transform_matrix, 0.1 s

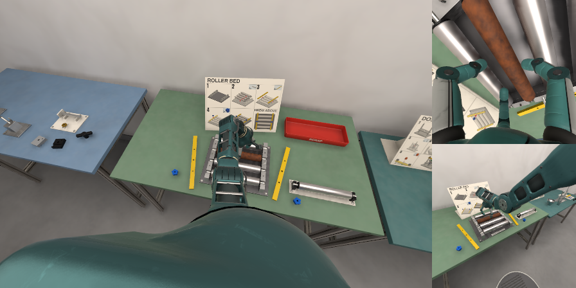R 604 98 81, 5 1 -100, -64 77 -3, 68, tips 0 -42 152, 37 21 152, -37 21 152. Base. Camera 96 27 861, 52 21 -83, 37 -93 0
matrix: -0.765 -0.642 0.055 0.604 -0.643 0.766 0.005 0.098 -0.045 -0.031 -0.998 0.081; gripper: 0.068; thumb: 0.000 -0.042 0.152; index: 0.037 0.021 0.152; middle: -0.037 0.021 0.152
base: 0.000 0.000 0.000

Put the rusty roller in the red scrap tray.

matrix: -0.765 -0.642 0.055 0.604 -0.643 0.766 0.006 0.098 -0.046 -0.031 -0.998 0.075; thumb: 0.000 -0.041 0.152; index: 0.036 0.021 0.152; middle: -0.037 0.022 0.152
